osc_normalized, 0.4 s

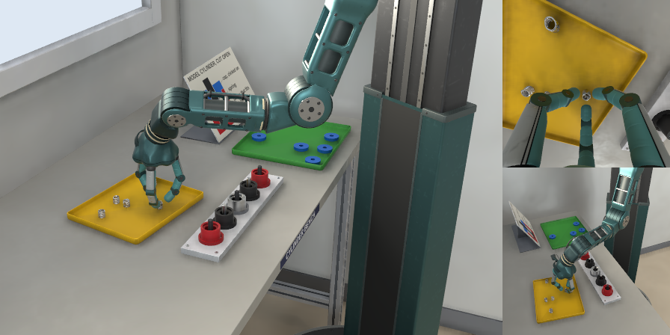R 405 -264 852, 0 0 -100, -24 97 0, 24, tips 0 -21 153, 18 10 152, -18 10 152. Base. Camera 1043 892 1576, -55 -71 -45, -79 61 1

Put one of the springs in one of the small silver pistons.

[0.003, 0.006, -0.048, 0.000, 0.000, 0.000, 0.67, 0.000, 0.000, 0.000, 0.000, 0.000, 0.000, 0.000, 0.000, 0.000, 0.000, 0.000, 0.000]
